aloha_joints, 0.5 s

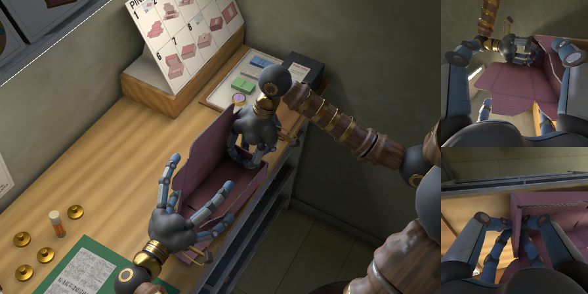R joints -61 4 53 110 5 -104 -33, 565 -104 835, 12 17 -98, 72 67 20, 11, tips 0 -17 173, 15 1 172, 2 13 172, -15 -4 173. L joints 73 31 -95 73 131 -79 -63, 574 107 924, 1 -100 9, -71 -7 -71, 193, tips 0 108 179, 103 0 181, 0 -105 181, -109 -2 179. Torso joints 459. Base. Camera 171 737 1983, 32 -56 -77, -85 -53 4
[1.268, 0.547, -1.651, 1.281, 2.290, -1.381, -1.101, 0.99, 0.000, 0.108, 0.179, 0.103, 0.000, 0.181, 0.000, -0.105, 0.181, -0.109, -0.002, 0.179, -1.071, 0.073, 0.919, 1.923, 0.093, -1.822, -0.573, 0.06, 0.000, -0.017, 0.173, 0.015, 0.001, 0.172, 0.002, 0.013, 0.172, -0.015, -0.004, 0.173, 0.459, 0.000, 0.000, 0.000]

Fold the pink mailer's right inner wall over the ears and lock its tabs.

[1.265, 0.546, -1.649, 1.279, 2.292, -1.381, -1.101, 1.00, 0.000, 0.107, 0.179, 0.106, 0.000, 0.179, 0.000, -0.107, 0.179, -0.110, 0.000, 0.179, -1.068, 0.071, 0.919, 1.900, 0.101, -1.805, -0.577, 0.00, 0.000, -0.009, 0.167, 0.000, 0.000, 0.162, 0.000, -0.005, 0.160, 0.004, 0.000, 0.160, 0.458, 0.000, 0.000, 0.000]
